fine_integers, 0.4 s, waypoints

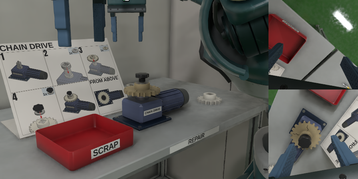R 398 -104 1132, 0 0 -100, 95 30 0, 66. L 348 229 1153, 0 0 -100, 0 100 0, 110. Base. Camera 75 676 1183, 35 -90 -25, -93 -36 -1
39827,-10418,113213,-18562,-25337,68,6638,34782,22944,115287,-25,31408,-3,11000,0,0,0

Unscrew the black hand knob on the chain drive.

39459,-11319,111895,-23900,-20426,-28,6638,34792,22949,115305,-22,31409,0,11000,-23,2,-1
